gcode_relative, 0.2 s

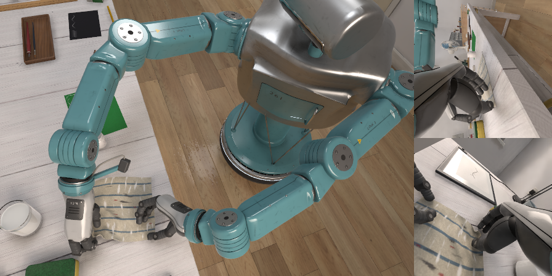R 804 -295 766, 4 2 -100, 94 34 5, 26, tips 15 26 124, 21 67 125, 4 67 125. L 739 -193 765, 53 -46 -72, 55 82 -12, 26, tips 14 -27 124, 21 -67 125, 4 -67 125. Camera 840 -50 1430, -49 -16 -86, -42 91 7

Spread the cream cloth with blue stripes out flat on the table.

T1 G91 G1 X-1.2 Y-1.0 Z0.6 A0.0 B-0.1 C0.0 S20.2
T1 M100 (thumb) 0.0 1.4 -0.1
T1 M100 (index) 0.0 -1.0 0.0
T1 M100 (middle) 0.0 -0.2 0.0
T2 G91 G1 X-0.1 Y-1.2 Z-0.5 A-0.1 B0.4 C0.1 S9.7
T2 M100 (thumb) 1.0 -14.6 -3.9
T2 M100 (index) -0.4 8.7 -2.0
T2 M100 (middle) 0.3 4.3 -1.2
